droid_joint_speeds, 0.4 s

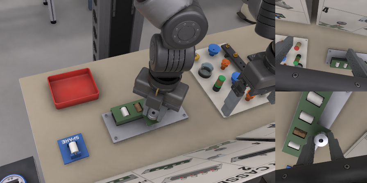R joints 89 7 -131 82 -49 4 -149, 533 -123 63, 0 0 -100, 70 72 0, 27. L joints 47 -15 -17 64 7 -112 16, 631 44 178, 0 0 -100, 0 -100 0, 110. Torso joints 891. Camera 856 -351 635, -54 29 -79, 33 94 12

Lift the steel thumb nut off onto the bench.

[0.02, 0.01, -0.02, 0.04, 0.03, -0.01, -0.11, 1.00, -0.01, 0.00, 0.00, 0.02, 0.00, -0.01, 0.00, 0.00, 0.000]
